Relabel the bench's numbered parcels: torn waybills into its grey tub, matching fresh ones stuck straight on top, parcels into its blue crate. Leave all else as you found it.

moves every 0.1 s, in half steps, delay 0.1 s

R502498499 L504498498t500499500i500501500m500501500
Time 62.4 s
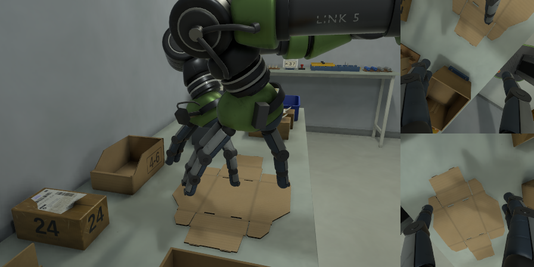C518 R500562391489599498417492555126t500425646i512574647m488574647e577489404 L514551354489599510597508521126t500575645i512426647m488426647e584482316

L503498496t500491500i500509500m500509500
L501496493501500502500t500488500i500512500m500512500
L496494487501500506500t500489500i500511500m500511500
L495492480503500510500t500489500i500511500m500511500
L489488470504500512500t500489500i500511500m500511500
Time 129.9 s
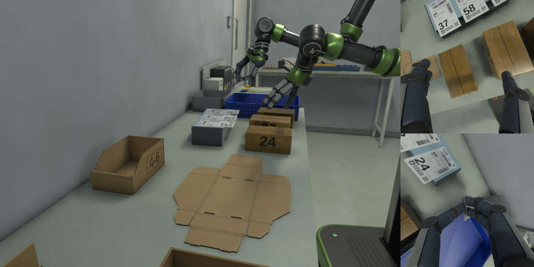C518 R540544597434575505443446562000t500490642i512502644m488501644e650511594 L566556509451586516563522574126t500575646i512426647m488426647e667517481

R428508658500542500500
R428510656500544500500t500517492i500480487m500483490
R431512650500542500500
R436516641500540500500
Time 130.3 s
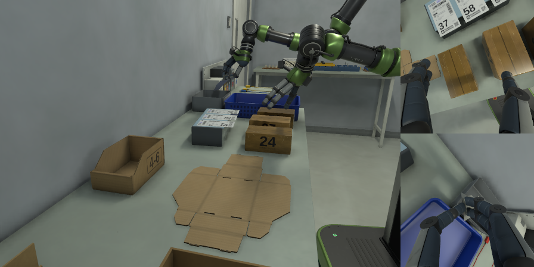C518 R527546624438576520459447574000t500490643i512501644m488501644e638505603 L566556509451586516563522574126t500575646i512426647m488426647e668517481

R445524619500534500500
R457538590500528500500
R473552558500518500500
R489568528502510499500
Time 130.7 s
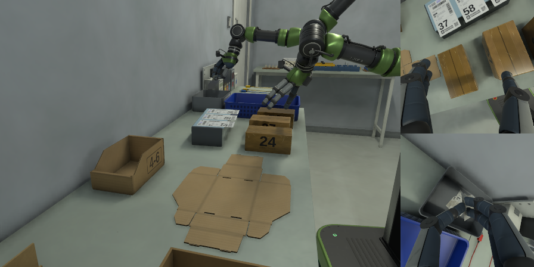C518 R517550646444576533476447581000t500490643i512501644m488501644e626495612 L566556509451586516563522574126t500575646i512426647m488426647e668517481

R499572507
R504568498
R503554496
R503538496
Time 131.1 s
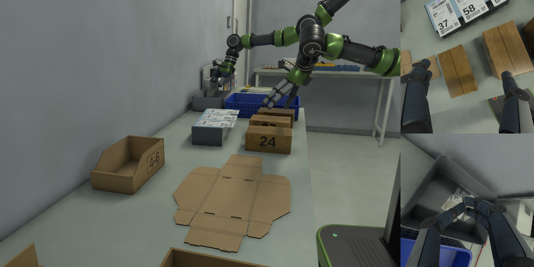C518 R516562650446576535479447582000t500490643i512501644m488501644e621490614 L566556509451586516563522574126t500575646i512426647m488426647e668517481

R503524496
hold
hold
hold
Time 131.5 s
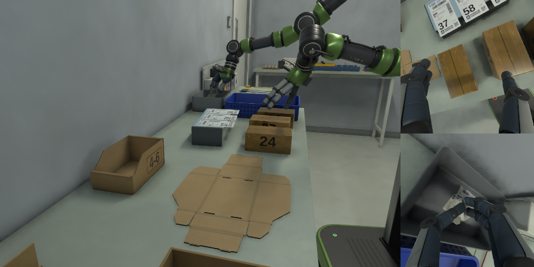C518 R516567650446576536479447582000t500490643i512501644m488501644e619488615 L566556509451586516563522574126t500575646i512426647m488426647e668517481

hold
hold
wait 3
R503496496t500509496i500490494m500491495
R503494496t500499500i500499500m500499500
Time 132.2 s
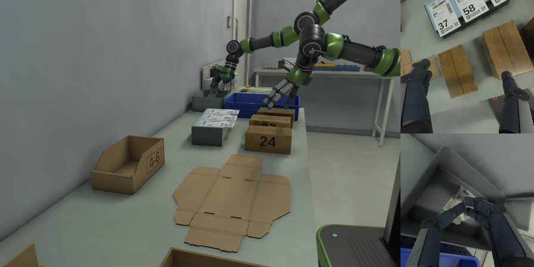C518 R516567650446576535479447582000t500490643i512501644m488501644e619487615 L566556509451586516563522574126t500575646i512426647m488426647e668517481

R503494496t500499500i500501500m500501500
R502492499t500498500i500503500m500503500
Rt500497500i500504500m500504500
R504490498t500491501i500514501m500513501
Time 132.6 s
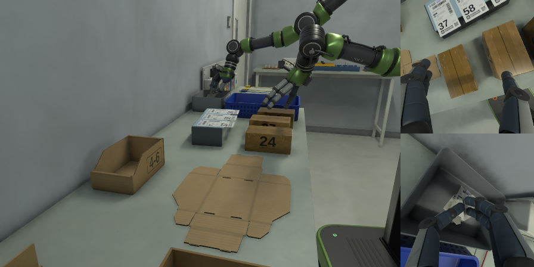C518 R515567649446576535479447582000t500487643i512504644m488504645e619488615 L566556509451586516563522574126t500575646i512426647m488426647e668517481

R509476496t500482502i500522502m500522502
R513458491t500486502i500520502
R517442489t500493501m500513501
R519440488i500506500m500506500
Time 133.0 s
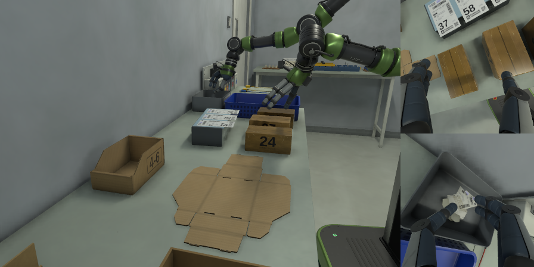C518 R516563649446576535479447582035t500472645i512524646m488523647e622490614 L566556509451586516563522574126t500575646i512426647m488426647e668517481

R514456493m500503500
hold
R504492498t500499500
hold
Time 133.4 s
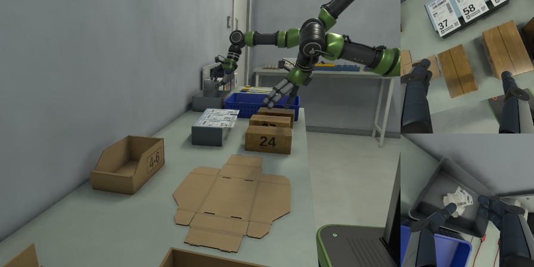C518 R518556648446576535479447582039t500472645i512527646m488527647e626494612 L566556509451586516563522574126t500575646i512426647m488426647e668517481

hold
hold
L498498501498506501500t500492500i500509500m500509500
L489500501495510503500t500488500i500512500m500512500
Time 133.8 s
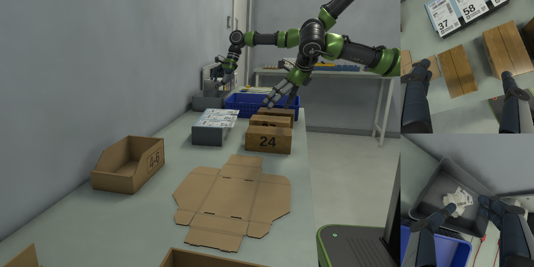C518 R518556648446576535479447582040t500471645i512528646m488527647e626495612 L566556509451586516563522574126t500574646i512426647m488426647e668517481

L473500504488520504500t500490499i500511499m500510499
L461502506482526504500t500491499i500510499m500510499
L446502509477536507500t500490499i500511499m500511499
L437504509472542507500t500489500i500512500m500512500
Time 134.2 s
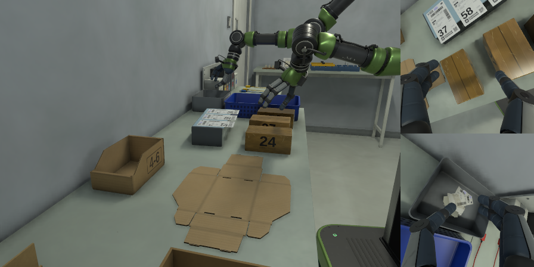C518 R518556648446576535479447582040t500471645i512528646m488527647e626495612 L561556510451586515571528565102t500561646i512442646m488441647e662517481

L429502510470548511500t500488500i500513500m500512500
L426502512469548513500t500488500i500513500m500513500
L426502512468550516500t500488500i500506500m500510500
L427502511467550514500t500495500i500505500m500505500
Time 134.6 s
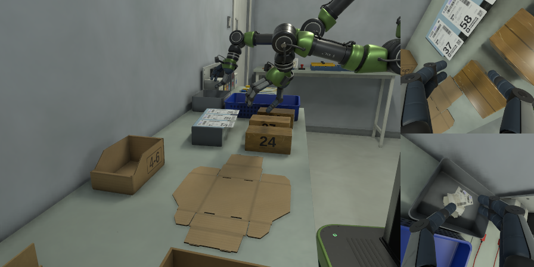C518 R518556648446576535479447582040t500471645i512528646m488527647e626495612 L549557512450585514582542537072t500546646i512457646m488456646e649515484

L427502511467550510500t500499500i500501500m500501500
L429502510468548507500t500495500i500506500m500504500
L438502510470542503500t500498500i500502500m500502500
L448502508474536502500t500494499i500504500m500504500
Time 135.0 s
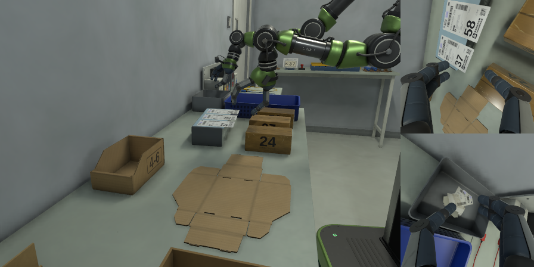C518 R518556648446576535479447582040t500471645i512528646m488527647e626495612 L536558513449585512586551503063t500540646i512461646m488461646e636511488

L462500505480528501500t500501500i500500501m500500501
L475498503487520500500t500501500m500499500
L487498500i500499500m500499500
L496498500
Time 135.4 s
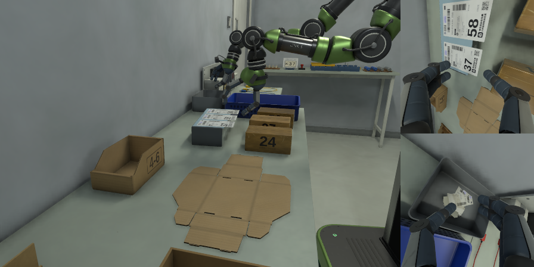C518 R518556648446576535479447582040t500471645i512528646m488527647e626495612 L530558515450586511585551484061t500540645i512461647m488461647e627507491

hold
hold
L499522498499500498500t500496500i500504500m500504500
L497544499t500495500i500505500m500505500
L496562497497500499500t500495500i500505500m500505500
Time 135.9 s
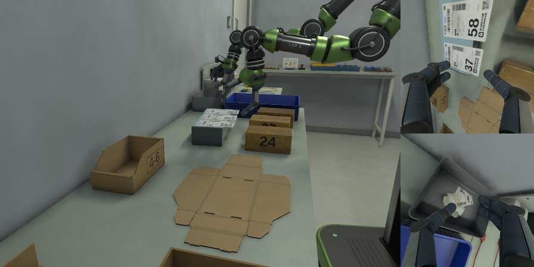C518 R518556648446576535479447582040t500471645i512528646m488527647e626495612 L529559515451586511585550483060t500539645i512462647m488462647e626506491

L496564497t500495500i500505500m500505500
L495556498t500495500i500505500m500505500
L493544499t500495500i500505500m500505500
L483526502t500495500i500505500m500505500
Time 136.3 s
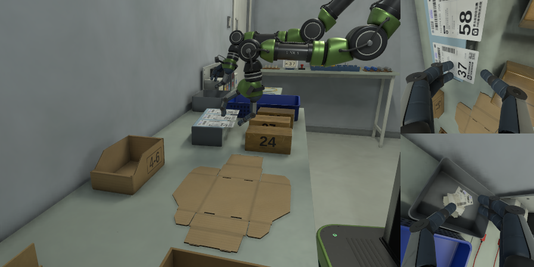C518 R518556648446576535479447582040t500471645i512528646m488527647e626495612 L528570515451587510585550482048t500533645i512468647m488468647e624505492

L473514504t500495500i500505500m500505500
L471500505t500495500i500505500m500506500
L478492504t500495500i500505500m500506500
L489482501t500495500i500505500m500506500
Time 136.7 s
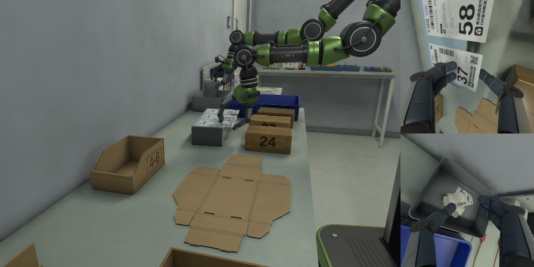C518 R518556648446576535479447582040t500471645i512528646m488527647e626495612 L524573515451587510585550482036t500527645i512473647m488474647e620502493

L500476500t500495500i500505500m500506500
L504476498t500495500i500505500m500506500
L504480498t500495500i500505500m500506500
L502482499t500495500i500505500m500506500
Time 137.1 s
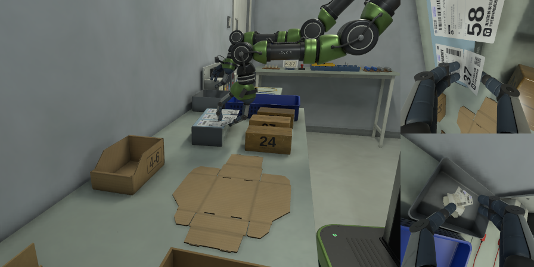C518 R518556648446576535479447582040t500471645i512528646m488527647e626495612 L523570516451587510585550482024t500521645i512479647m488481647e619501493

L502486499t500495500i500505500m500506500
L502488499t500495500i500505500m500506500
Lt500495500i500505500m500506500
Lt500495500i500505500m500506500
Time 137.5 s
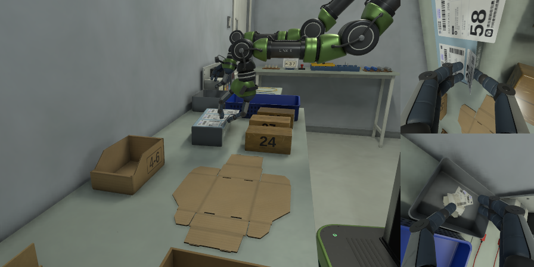C518 R518556648446576535479447582040t500471645i512528646m488527647e626495612 L522568516451587510585550482012t500515646i512485647m488488647e619501493

L502496499t500495500i500505500m500506500
L502490499t500495500i500505500m500505500
L499482498t500495500i500506500
L497472499t500498500i500503500m500502499
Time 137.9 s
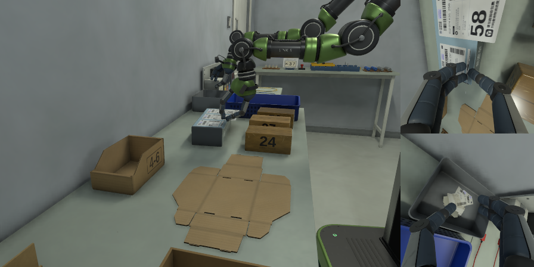C518 R518556648446576535479447582040t500471645i512528646m488527647e626495612 L522567516451587510585550482000t500509646i512491647m488494647e619501493

L496460500501500502500t500490494i500507496m500510495
L490442503503500510500t500480488i500514492m500518491
L486424503504500518500t500473482i500520488m500523487
L484414503505500524500t500475485i500519490
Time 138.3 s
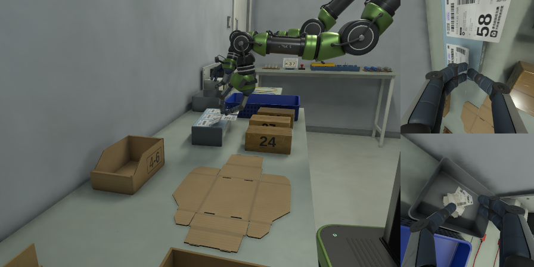C518 R518556648446576535479447582040t500471645i512528646m488527647e626495612 L521561516450586510584551482000t500507645i512493646m488495647e619502493

L484410503505500529500
L487418502506500530500t500477486
L494432501505500529500
L497458499503500521500
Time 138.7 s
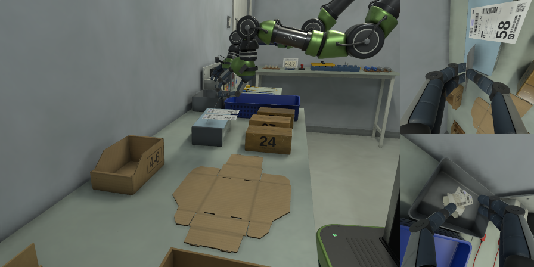C518 R518556648446576535479447582040t500471645i512528646m488527647e626495612 L518547517437577512575564484000t500506644i512494645m488495646e623504492

L500478500
hold
hold
hold
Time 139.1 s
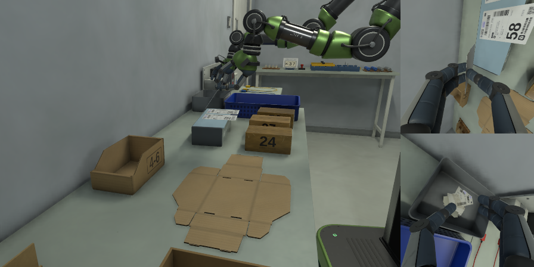C518 R518556648446576535479447582040t500471645i512528646m488527647e626495612 L517541517431571514569570485000t500506644i512494645m488495646e626506492

R508498485497498499500t500496500i500505500m500505500 L515500504501502502500
R516498470496496497500t500487500i500513500m500513500 L532500511502502504500
R529496441495492494500t500480500i500521500m500521500 L562502521503504505500
R539496416492488493500t500475500i500525500m500526500 L587504533504504509500
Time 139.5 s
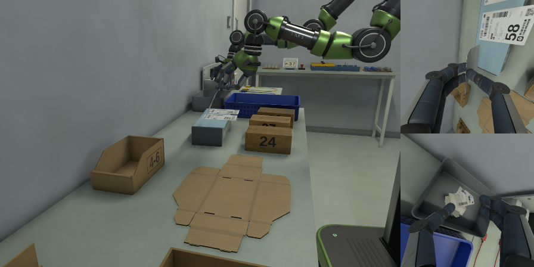C518 R519556646446577534478448583049t500466645i512532646m488532647e627496611 L519541518430570514569571485000t500506644i512494645m488495646e628507491

R553492387490484489500t500473500i500525500m500526500 L617506543504506512500
R563490364488482488500t500474500i500523500m500527499 L637508553505508515500
R571488349486478485500t500483500i500515500 L649508558505510515500
R572488344486478485500t500491499i500512499 L652508559505510515500
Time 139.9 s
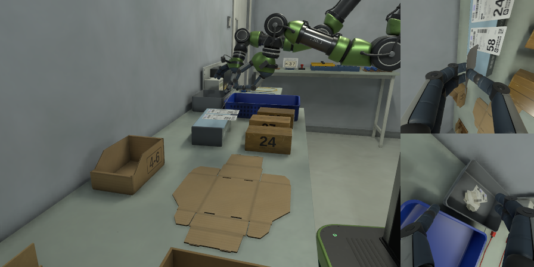C518 R527555629448581526469454583112t500434646i512562647m488564648e634502605 L536542525427566518564575484000t500506644i512494645m488495646e645514490

R572492344485476483500 L638508554505510515500
R572496342485478483500t500499500 L619508546504508513500
R571502345483478484500 L588506534503506510500
R568508348484478486500 L561504524503504505500
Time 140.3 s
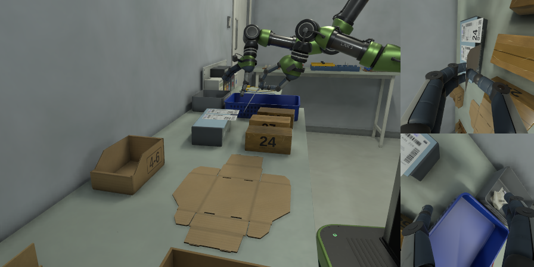C518 R539554602453587512454464581126t500425645i512574646m488574646e642508597 L560544534422558523556581483000t500506644i512494645m488495646e666517483

R563514364487480487500 L536502514502502504500
R553518385488482488500
R538516414491486491500
R528514439492490493500
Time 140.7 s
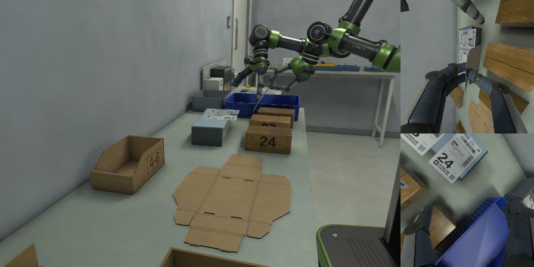C518 R550556578460591500442474578126t500425646i512574646m488574646e648510591 L567544538421556525553583483000t500506644i512494645m488495646e672517479

R517508467
hold
hold
hold
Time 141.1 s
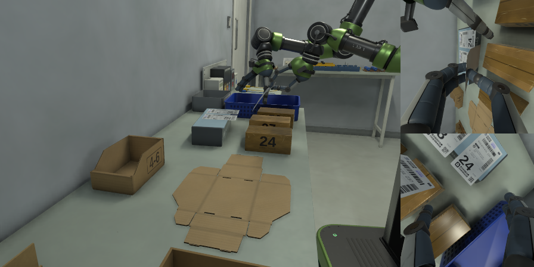C518 R553558571463593496438479576126t500425646i512574646m488574646e649511589 L567544538421556525553583483000t500506644i512494645m488495646e672517479

hold
hold
R500500500 Lt500478487i500519490m500522487
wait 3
L500518500
L501538502
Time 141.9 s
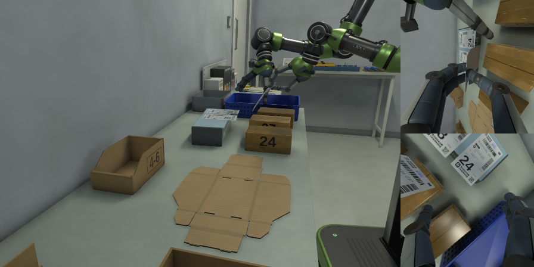C518 R553558571463593495438479576126t500425646i512574646m488574646e649511589 L567544538421556525553583483000t500506644i512494645m488496646e672517479

L506552499497500495500
L514554497497500490500
L528552493494500483500
L535552489493500477500
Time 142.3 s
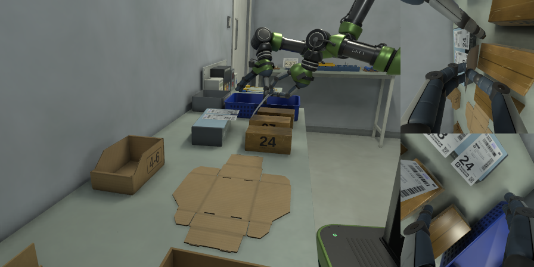C518 R553558571463593495438479576126t500425646i512574646m488574646e649511589 L568552538422558525555582482000t500506644i512494645m488496646e672517479

L537548489491500473500
L533546490492500475500
L527540491494500478500
L522538494494500483500
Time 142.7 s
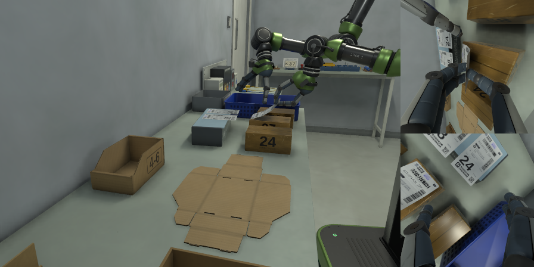C518 R553558571463593495438479576126t500425646i512574646m488574646e649511589 L574560536431569522566572479000t500506644i512494645m488496646e672517479

L515534495496500487500
L512530496496500488500
hold
L504508500
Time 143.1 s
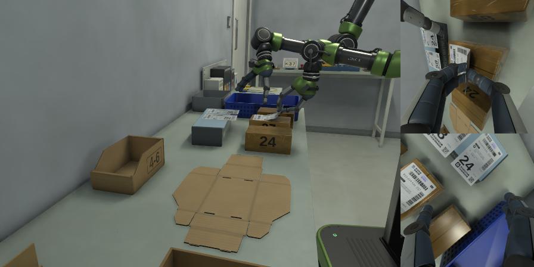C518 R553559571463593495438479576126t500425646i512574646m488574646e649511589 L577567535437576520572566477000t500506644i512494645m488496646e671517480

hold
hold
hold
R485506470 Lt500489494i500510495m500512494
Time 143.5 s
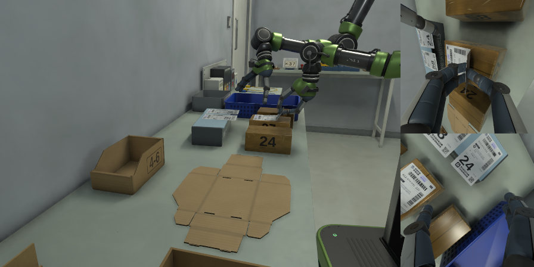C518 R553558571463593495438479576126t500425646i512574646m488574646e649511589 L577568535439577519573564477000t500506644i512494645m488496646e670517481

R469518437502500499500 L502500499500502500500t500499500i500501500m500501500
R461532417 L502504499t500501500i500499500m500499500
R465544419 L499506498t500502500i500497500m500497500
R477556444 L496500500t500504500i500496500m500496500
